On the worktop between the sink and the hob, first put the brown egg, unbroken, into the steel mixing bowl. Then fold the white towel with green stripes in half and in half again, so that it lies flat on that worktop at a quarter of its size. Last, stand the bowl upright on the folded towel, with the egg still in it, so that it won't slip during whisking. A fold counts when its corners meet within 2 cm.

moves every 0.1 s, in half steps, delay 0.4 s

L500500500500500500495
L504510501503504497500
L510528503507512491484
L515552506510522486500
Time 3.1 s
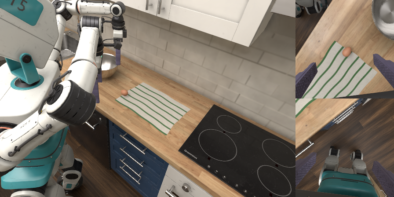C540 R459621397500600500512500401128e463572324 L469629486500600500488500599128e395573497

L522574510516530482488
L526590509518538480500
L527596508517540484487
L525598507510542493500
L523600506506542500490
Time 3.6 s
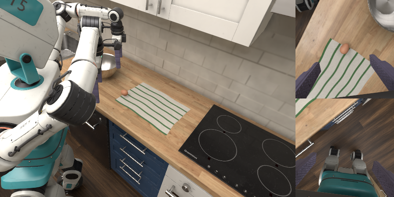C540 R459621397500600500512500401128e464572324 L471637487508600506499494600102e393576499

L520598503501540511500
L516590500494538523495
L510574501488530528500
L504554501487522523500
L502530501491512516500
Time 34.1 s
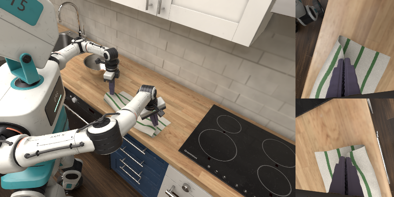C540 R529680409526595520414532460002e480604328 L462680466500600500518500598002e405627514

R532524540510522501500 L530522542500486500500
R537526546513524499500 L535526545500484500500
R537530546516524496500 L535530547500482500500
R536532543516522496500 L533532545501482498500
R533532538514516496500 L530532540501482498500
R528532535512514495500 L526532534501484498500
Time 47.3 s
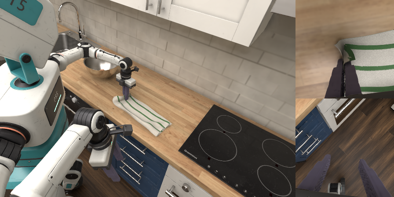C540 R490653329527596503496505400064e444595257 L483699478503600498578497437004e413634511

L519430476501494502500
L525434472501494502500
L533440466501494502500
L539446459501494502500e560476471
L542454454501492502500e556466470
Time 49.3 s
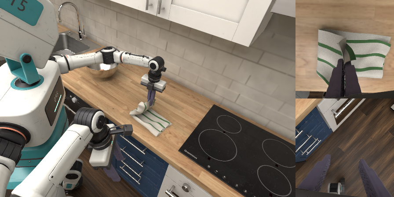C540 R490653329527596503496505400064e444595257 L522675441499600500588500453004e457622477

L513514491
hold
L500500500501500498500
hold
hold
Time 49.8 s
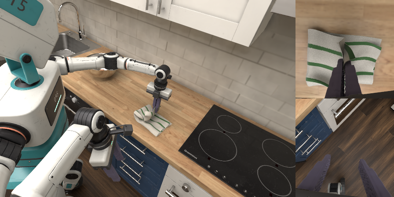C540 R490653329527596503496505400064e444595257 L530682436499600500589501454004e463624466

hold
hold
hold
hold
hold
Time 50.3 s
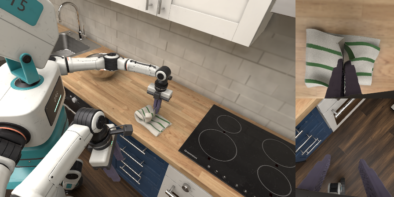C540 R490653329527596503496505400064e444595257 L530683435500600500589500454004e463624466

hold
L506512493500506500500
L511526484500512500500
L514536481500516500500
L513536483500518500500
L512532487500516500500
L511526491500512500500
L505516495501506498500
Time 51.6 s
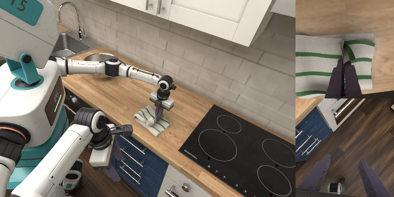C540 R490653329527596503496505400064e444595257 L534693430500600500580500440004e465629459

L500500500499502502510
hold
L502500499500500500500
hold
hold
L508504494497500497500
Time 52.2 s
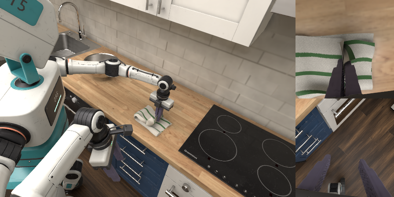C540 R490653329527596503496505400064e444595257 L534693430499600500580501440004e465629459

L516506488495500495500
L519508485494500492500
L519508485494500492500
L518506486494500492500
L518502486494500492500
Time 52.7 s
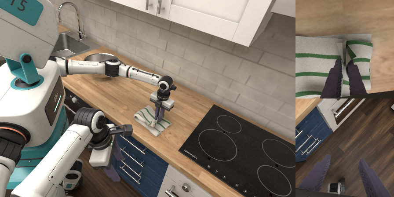C540 R490653329527596503496505400064e444595257 L536694429501600499580498440014e465629458

L511500491
hold
hold
hold
hold
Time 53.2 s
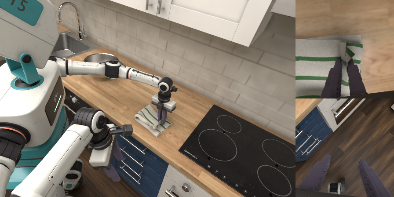C540 R490653329527596503496505400064e444595257 L540695426508599493579490440014e465630457

hold
L525498484493500490518e497496503
L548494470483500479536
L555490466480500476500
L551486467480500476500
L536478475488500484500
L521470485
L511456491
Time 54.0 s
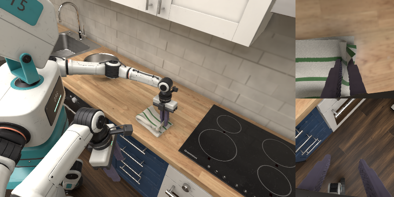C540 R490653329527596503496505400064e444595257 L546694422515598487578480441014e465630458

L505450495
L502466499
L500490500
hold
hold
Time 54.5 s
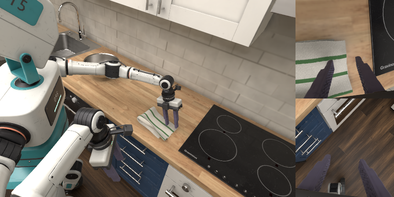C540 R490653329527596503496505400064e444595257 L554687416526594479575466443050e466629456

L480506511503500505491
L460512524508500508475
L442518536513502514500
L431522539514504518464
L426524542515504519500e484498543
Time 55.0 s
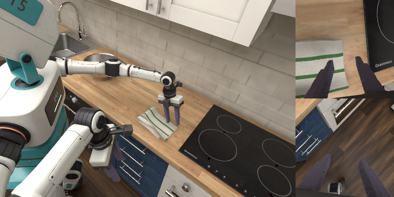C540 R490653329527596503496505400064e444595257 L554683416526594479575467443050e466627455

L426524542515502519491
L431522537512502516500
L441522531507502512500
L451522526504502507500
L460520518
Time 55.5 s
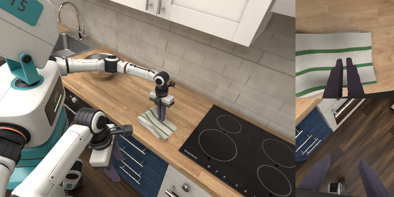C540 R490653329527596503496505400064e444595257 L537688426513599491577484439000e463628466

L469514514
L473508513
L478506512
L478504511
L478502511
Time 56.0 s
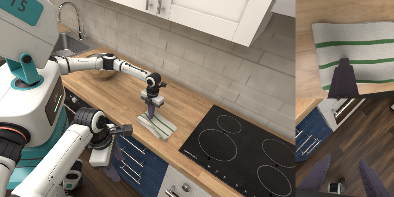C540 R490653329527596503496505400064e444595257 L523694433506600496577493437000e457631477

L478502511
L478504512
L478504512
L478504512
L478504512
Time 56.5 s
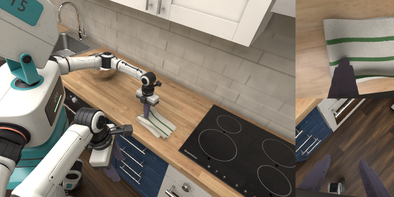C540 R490653329527596503496505400064e444595257 L517695436506600496577493437000e453632483

L480504511
L480500511
L480490511497500497500
L482478512493500494500
L487464511491500489500
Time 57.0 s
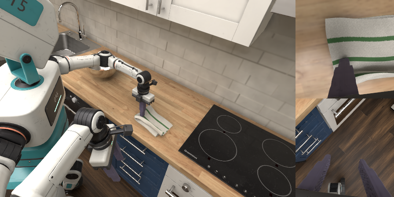C540 R490653329527596503496505400064e444595257 L511696440506600496577493437000e448633488

L493454509488500484500
L496454507487500486500
L496460505489500489500e468482526
L499476502e479488517
hold
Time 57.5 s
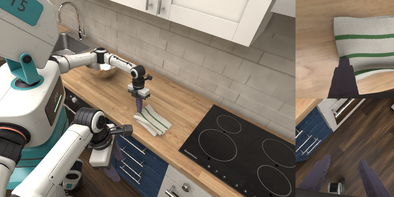C540 R490653329527596503496505400064e444595257 L507690443513599490577484438000e441632496

L500502500500500500500
hold
hold
L486494515504502501510
L470490533508504502500
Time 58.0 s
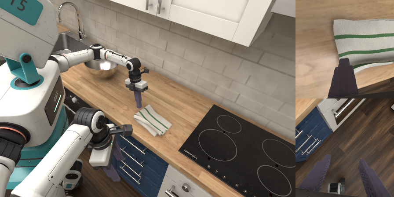C540 R490653329527596503496505400064e444595257 L506683444520597484575474439000e435630501

L452484553512508503500
L439480570515510504515
L430476578517512505500
L426474579519512505507
L425474581519512505500
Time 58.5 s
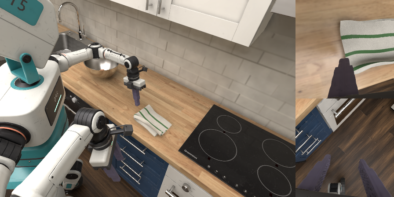C540 R490653329527596503496505400064e444595257 L502682449519597487574477436006e432629503

L425474583519512505507
L425474583520512503500
L427474583520514503506
L427474583520514503500
L427474583520512503507
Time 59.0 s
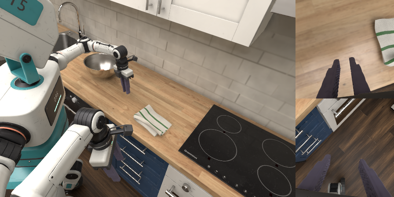C540 R490653329527596503496505400064e444595257 L482675470515599502567491426029e415625511

L427474581520512503500
L429474582520512502505
L432474579518510501500
L436476571518510501503e417504485
L451482555514508502500
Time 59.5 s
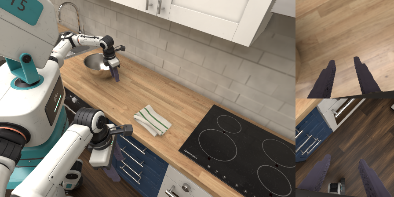C540 R490653329527596503496505400064e444595257 L462668493515597518557507418042e391622515

L469488537510506501500
L484494520
hold
hold
hold
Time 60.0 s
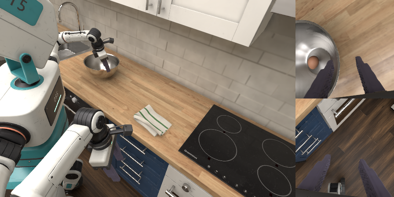C540 R490653329527596503496505400064e444595257 L446662511517593531549519415050e367622512

hold
L502516507
L505532512
L506544516
L507552519
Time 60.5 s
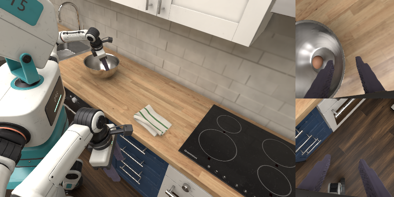C540 R490653329527596503496505400064e444595257 L445661513517593533548521415050e364622511

L507550519
L508544517
L507538512
L506532510
L504518507
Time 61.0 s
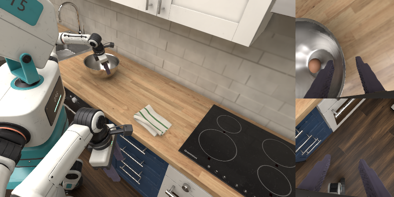C540 R490653329527596503496505400064e444595257 L446672517517593533548521415050e363621510

L501506502
hold
L501500498500500500460
L500500500500500500460
L500500500500500500460
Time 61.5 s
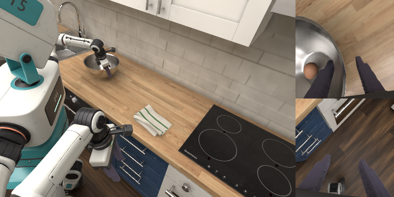C540 R490653329527596503496505400064e444595257 L448680520517593533548521415050e362620510

L500500500500500500461
hold
hold
hold
hold
hold
